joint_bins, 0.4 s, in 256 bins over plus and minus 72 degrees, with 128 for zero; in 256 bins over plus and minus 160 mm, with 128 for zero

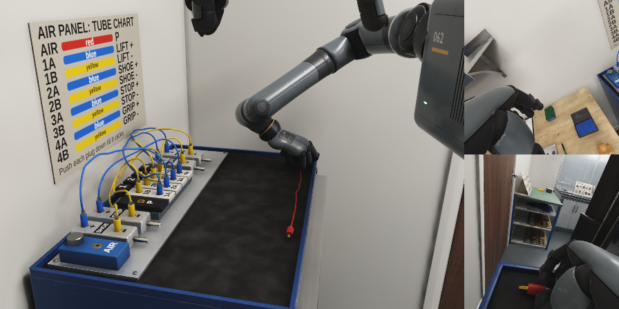R joints 16 85 -45 108 100 -104 -117, 274 -462 0, -28 -30 -91, -85 51 9, 0, tips 18 34 107, 25 58 108, 6 44 68, -13 41 60. L joints 71 128 -45 114 -63 72 -164, 421 332 441, 0 0 -100, -100 0 0, 96, tips 17 13 122, 29 -106 123, 6 -107 125, -18 -107 121. Torso joints 798. Base. Camera 460 652 453, 1 -94 -35, -100 -1 0

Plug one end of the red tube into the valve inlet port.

128 130 129 130 130 127 129 0 128 128 128 128 128 128 128 129 126 128 129 128 128 128 128 128 128 128 128 255 128 128 128 128 128 128 128 128 128 128 128 128 128 128 128 128
